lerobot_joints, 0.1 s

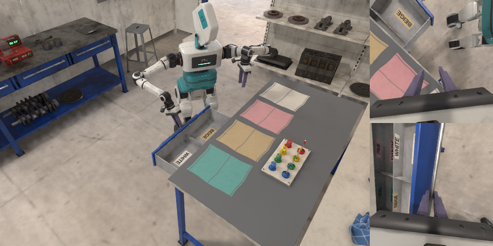R joints 65 70 -72 106 -99 57 -91, 527 -299 763, 41 29 -86, -70 -50 -50, 13. L joints 112 42 -82 99 110 -109 -30, 428 200 990, 0 0 -100, -100 1 0, 48. Torso joints 228. Base. Camera 1856 -591 2052, -72 18 -67, 26 97 -2
{"right_j1.pos": 64.8, "right_j2.pos": 70.4, "right_j3.pos": -71.8, "right_j4.pos": 106.0, "right_j5.pos": -99.1, "right_j6.pos": 56.6, "right_j7.pos": -90.9, "right_grip.pos": 11, "left_j1.pos": 111.5, "left_j2.pos": 42.4, "left_j3.pos": -82.2, "left_j4.pos": 98.6, "left_j5.pos": 110.0, "left_j6.pos": -109.2, "left_j7.pos": -29.6, "left_grip.pos": 38, "t1.pos": 228.2, "forward.pos": 0.0, "left.pos": 0.0, "turn_left.pos": 0.0}

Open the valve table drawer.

{"right_j1.pos": 65.0, "right_j2.pos": 70.9, "right_j3.pos": -71.8, "right_j4.pos": 106.2, "right_j5.pos": -98.5, "right_j6.pos": 58.0, "right_j7.pos": -91.1, "right_grip.pos": 0, "left_j1.pos": 111.6, "left_j2.pos": 42.3, "left_j3.pos": -82.2, "left_j4.pos": 98.6, "left_j5.pos": 110.0, "left_j6.pos": -109.2, "left_j7.pos": -29.6, "left_grip.pos": 38, "t1.pos": 228.1, "forward.pos": 0.0, "left.pos": 0.0, "turn_left.pos": 0.0}
